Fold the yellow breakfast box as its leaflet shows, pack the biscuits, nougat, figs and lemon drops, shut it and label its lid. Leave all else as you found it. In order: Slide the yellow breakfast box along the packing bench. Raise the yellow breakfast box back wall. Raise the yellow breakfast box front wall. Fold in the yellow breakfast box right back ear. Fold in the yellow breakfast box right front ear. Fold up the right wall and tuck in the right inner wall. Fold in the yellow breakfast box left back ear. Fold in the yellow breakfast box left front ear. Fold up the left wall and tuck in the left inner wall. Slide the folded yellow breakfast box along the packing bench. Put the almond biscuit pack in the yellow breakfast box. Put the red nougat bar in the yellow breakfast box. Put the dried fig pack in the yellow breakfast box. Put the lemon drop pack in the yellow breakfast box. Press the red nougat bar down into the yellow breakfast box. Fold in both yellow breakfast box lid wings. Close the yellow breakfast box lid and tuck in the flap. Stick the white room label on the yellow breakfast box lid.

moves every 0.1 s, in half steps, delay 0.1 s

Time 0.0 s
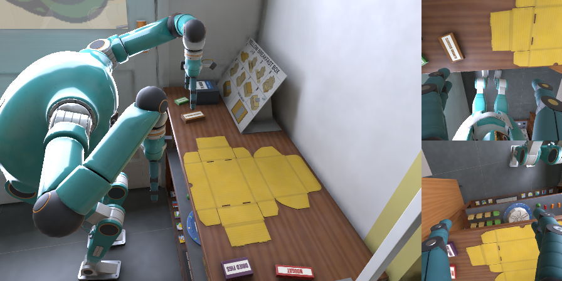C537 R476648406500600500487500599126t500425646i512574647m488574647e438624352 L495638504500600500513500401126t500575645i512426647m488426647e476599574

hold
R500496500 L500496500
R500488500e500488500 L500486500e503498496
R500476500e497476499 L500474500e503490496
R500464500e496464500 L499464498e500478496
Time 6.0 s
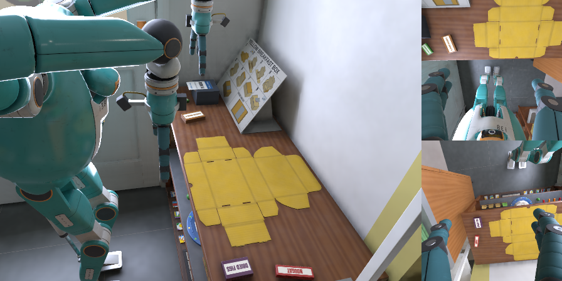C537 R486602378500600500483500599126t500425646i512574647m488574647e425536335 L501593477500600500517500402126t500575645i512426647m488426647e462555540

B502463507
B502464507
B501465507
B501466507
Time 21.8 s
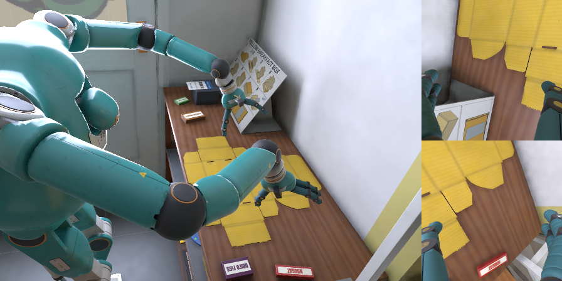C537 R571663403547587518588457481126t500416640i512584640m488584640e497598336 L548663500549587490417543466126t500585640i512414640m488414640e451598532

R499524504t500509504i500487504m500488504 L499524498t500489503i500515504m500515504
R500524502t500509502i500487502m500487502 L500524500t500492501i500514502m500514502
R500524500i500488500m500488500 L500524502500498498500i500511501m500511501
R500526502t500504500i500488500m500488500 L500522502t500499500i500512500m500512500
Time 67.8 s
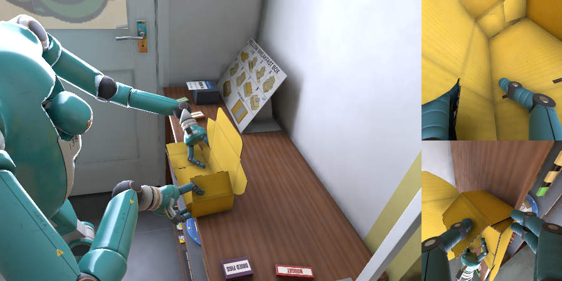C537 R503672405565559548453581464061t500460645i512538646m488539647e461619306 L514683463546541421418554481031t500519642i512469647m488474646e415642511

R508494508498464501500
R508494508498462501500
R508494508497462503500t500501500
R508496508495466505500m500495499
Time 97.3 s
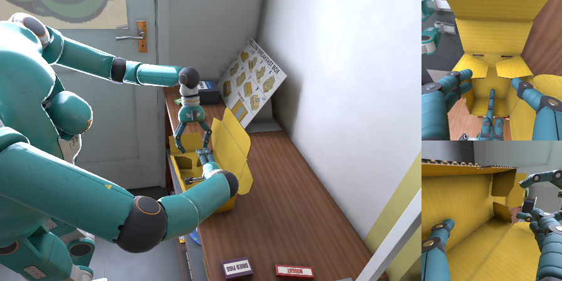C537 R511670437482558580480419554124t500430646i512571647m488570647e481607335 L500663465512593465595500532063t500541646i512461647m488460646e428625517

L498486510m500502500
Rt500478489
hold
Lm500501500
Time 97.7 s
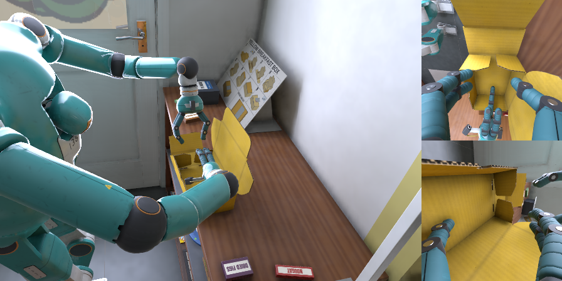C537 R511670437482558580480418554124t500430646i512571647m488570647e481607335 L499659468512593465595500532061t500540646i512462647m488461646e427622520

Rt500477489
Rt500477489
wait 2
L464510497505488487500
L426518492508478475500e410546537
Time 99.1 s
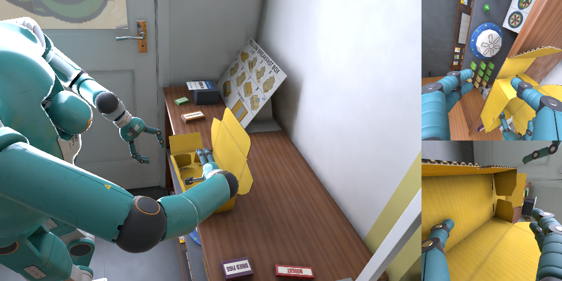C537 R511670437482558580480418554124t500429646i512571647m488570647e481607336 L465678465564577499569444545061t500540646i512462647m488462646e384642525

L501602513548520473500
L501604511548518473500
L499574506533514482500
L501530504
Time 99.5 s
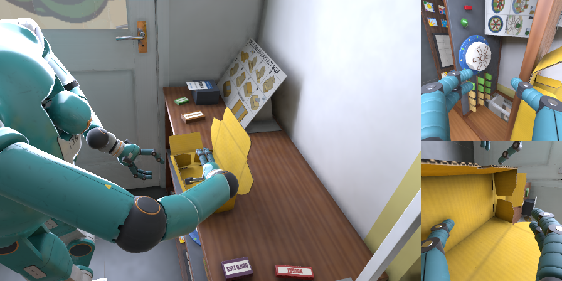C537 R511670437482558580480419554124t500430646i512571647m488570647e481607336 L465700467579561513559420513061t500540646i512462647m488462646e375648519

hold
L503502503
hold
hold
L527500509
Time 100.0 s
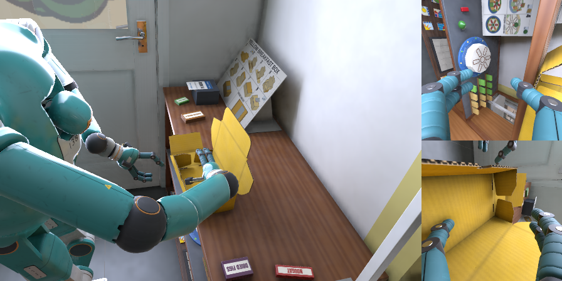C537 R511670437482558580480418554124t500429646i512571647m488570647e481607336 L465701468580559513558419510061t500540646i512462647m488462646e374649518

L551498517
L563496520
L559492519
L536474511
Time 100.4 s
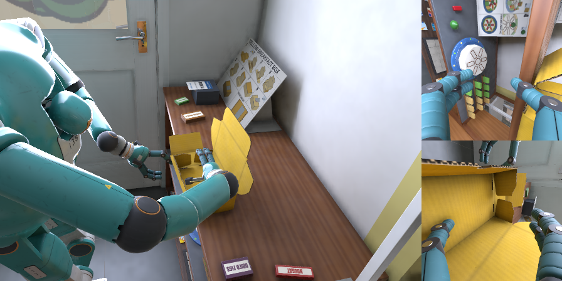C537 R511670437482558580480418554124t500430646i512571647m488570647e481607336 L475701471580559513558419510060t500539646i512462647m488462646e380648519

L516456502
L510448494
L513448489
L515450481
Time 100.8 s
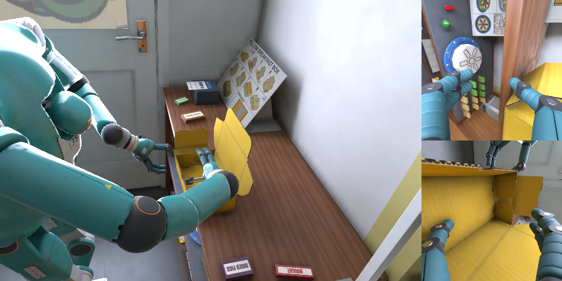C537 R512670437482558580479419554124t500429645i512571647m488570647e481607336 L478691471580559513558419510058t500537646i512462647m488462646e385646521

L515452473t500503499
Rt500477489 L510452467
L506452468
L503454470t500502500
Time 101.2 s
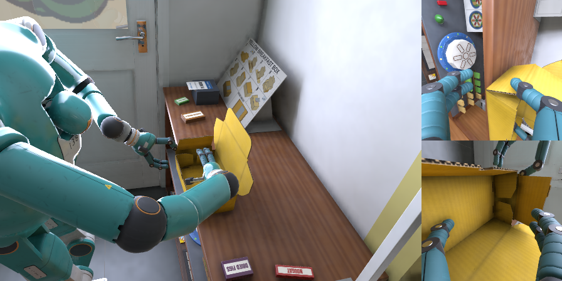C537 R512670437482558580479419554124t500429645i512571647m488570647e481607336 L481681465580559513558419510060t500539645i512462647m488462646e390646519

L503458470
L509476465
L514492462
L510500476
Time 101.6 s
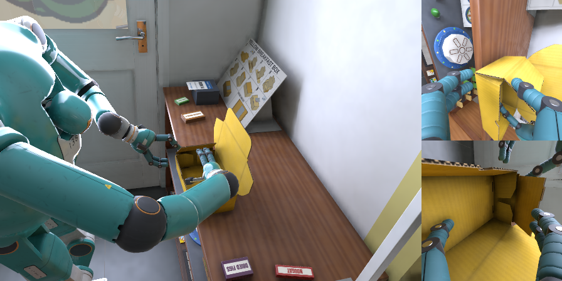C537 R512670437482558580479419554124t500429645i512571647m488570647e481607336 L482673458580559513558419510061t500541645i512462647m488462646e396647515

L504502493t500500501
Lt500499501
hold
hold
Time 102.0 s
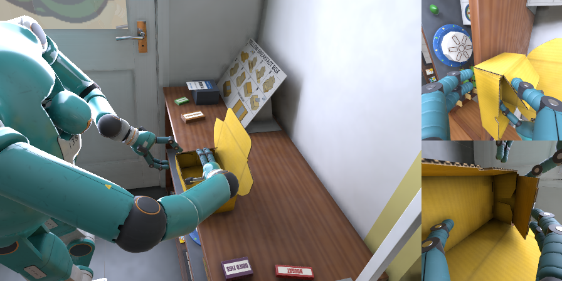C537 R512670437482558580479419554124t500429645i512571647m488570647e481607336 L482673456580559513558419510061t500541646i512462647m488462646e398648512

Lt500498500
hold
Rt500478489
Lt500498499
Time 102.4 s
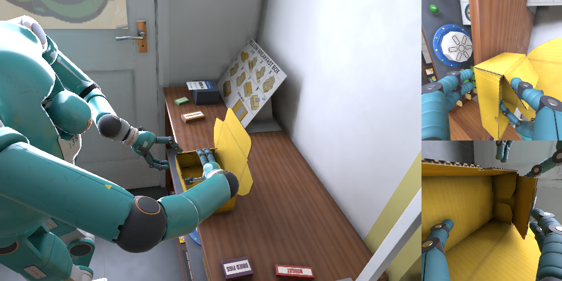C537 R512670437482558580479419554124t500429645i512571647m488570647e481607336 L482673456580559513558419510061t500540646i512462647m488462646e398648513

L504502499
L512502503500504500500
L522500510500506500500
Rt500478490 L526500513500506500500
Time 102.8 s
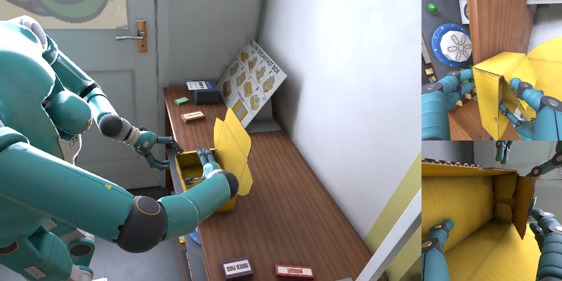C537 R512670437482557580479418554124t500429645i512571647m488570647e481607336 L483673457580559512558419509059t500539645i512462647m488462646e398648513

L526498511500508500500
L525500508500510500500
L523502506500512502500e504488516
L516502502t500500501
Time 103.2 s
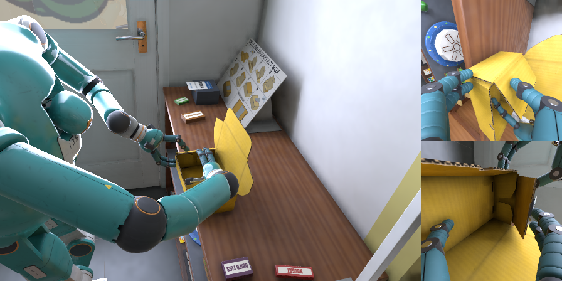C537 R512670437482558580479419554124t500429645i512571647m488570647e481607336 L489673458581559506558419505059t500538645i512462647m488462646e400645517

L510502502502504500500
L508502502
L506502501500500498500t500501500m500503500
Rt500479490
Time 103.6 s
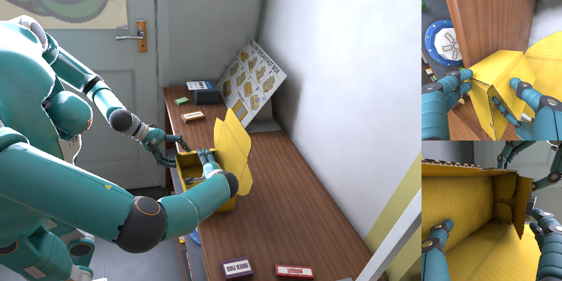C537 R512670437482557580479418554124t500429645i512571647m488570647e481607336 L489673458580559504559419503060t500538646i512462647m488460646e401644518

Lm500504501
L508502502500500500500
L510502502500512500500m500504501
L512502501502526500500m500505500
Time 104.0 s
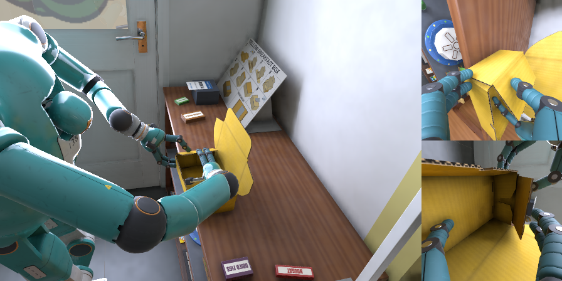C537 R512670437482557580479419554124t500429645i512571647m488570647e481607336 L489673458580560502559420503061t500539645i512462647m488460647e401644518

L512502501502534500500
L514502501502536500500
Rt500479491 L514502501501536502500m500506500
L512502501501534502500
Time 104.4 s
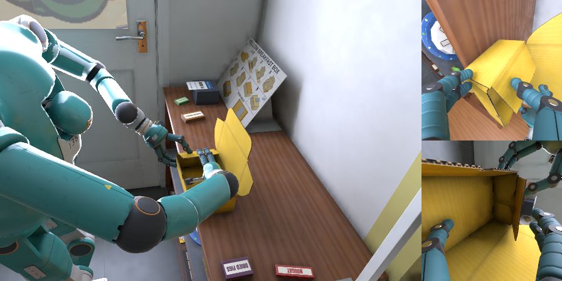C537 R512670437482558580479419554124t500429645i512571647m488570647e481607335 L490673458577561483559421487061t500540645i512462647m488460647e401635527

L512504501503530505500m500507500
L515506500506526510500
L517506498510516519500t500499500m500507500
L519508497512506526500
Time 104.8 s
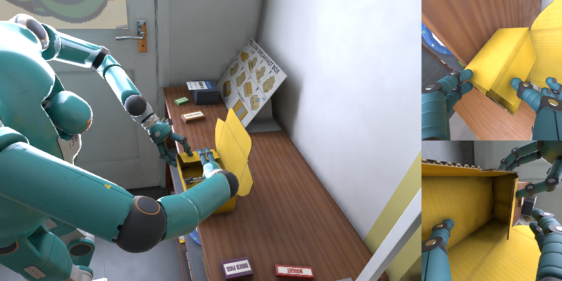C537 R512670437483558580478419554125t500429646i512571647m488570647e481607335 L491674457568567469561425473061t500540645i512462647m488462647e406623534

Rt500480489 L519510497515502531500
L517512498517502531500
Rt500479489 L517514498517500531500
L517518498516500533500
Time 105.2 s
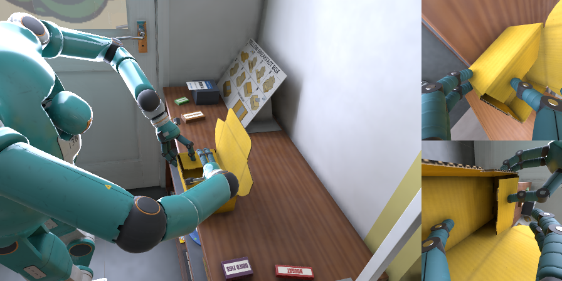C537 R512670437482558580478419554124t500429645i512571647m488570647e481607335 L493675456551583476575444465059t500539645i512462647m488463647e420614531

Rt500479490 L515520498516500533500
L513520497516500533500
L513522499516500533500m500504500
L513520499515500531500i500499500
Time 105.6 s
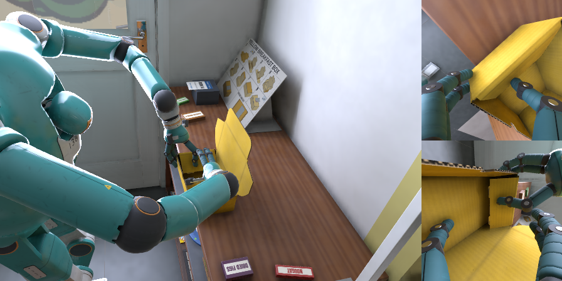C537 R512670437482558580478419554124t500429645i512571647m488570647e481607336 L495678456529595486586468460059t500539645i512462647m488463647e432609524

L510516500512500519500m500503500
Lt500500501
L503508503501500502500
L503506503
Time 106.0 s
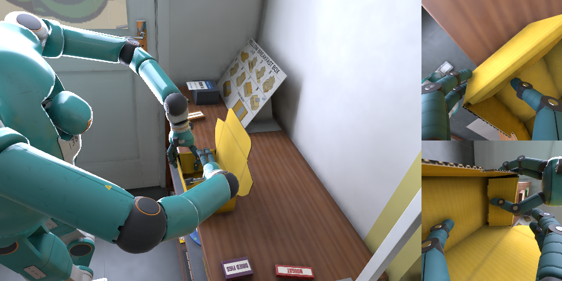C537 R512670437482558580478419554124t500429645i512571647m488570647e481607336 L495680455517598492589481458060t500539646i512461647m488463647e439607517

Rt500480491 Lt500499500m500503500
L503506503502500500500i500503500m500502500
L499508504511500505500t500497499m500503500
L495512503522502510500t500487498i500510499m500510499
L491514502530502514500t500478495i500515497m500516497
